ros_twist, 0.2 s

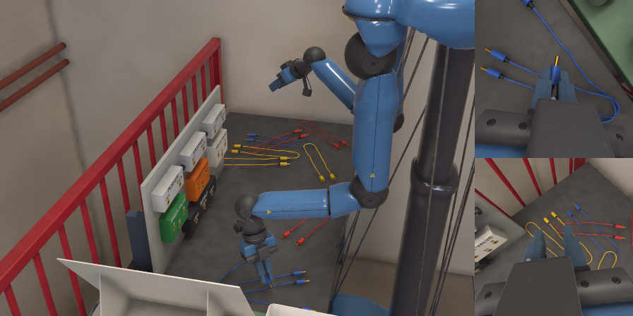R 429 -401 333, 66 -35 -67, -47 -88 0, 28. L 299 294 68, -26 13 -96, 76 64 -12, 12. Base. Camera 32 1381 1157, 25 -81 -53, -96 -28 -3

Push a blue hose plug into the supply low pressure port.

right_twist: {linear: {x: 0.000, y: 0.000, z: 0.000}, angular: {x: 0.00, y: 0.00, z: 0.00}}
right_gripper: {position: 0.028}
left_twist: {linear: {x: 0.151, y: -0.069, z: 0.007}, angular: {x: -0.16, y: -0.21, z: -1.36}}
left_gripper: {position: 0.000}
cmd_vel: {linear: {x: 0.000, y: 0.000}, angular: {z: 0.00}}
